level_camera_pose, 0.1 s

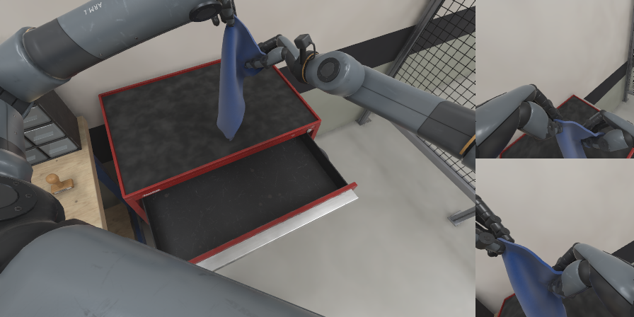R 31 382 523, -87 47 18, 17 -5 98, 0, tips 15 38 124, 24 54 126, 6 54 126, -13 48 121. L -18 270 515, 28 95 14, 16 10 -98, 0, tips 16 -37 124, 24 -53 126, 6 -52 124, -13 -48 121. Camera 1622, 0 84 53, 100 0 0
R508596381413547518517495598000t500500500i500500500m500500500r500500500 L496567379528595514516510402000t500500500i500500500m500500500r500500500

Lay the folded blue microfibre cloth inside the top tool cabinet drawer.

R506596380410540516517497599000t504524491i499485494m500490495r499501500 L495567378528595513514510402000t503476490i499516494m500506497
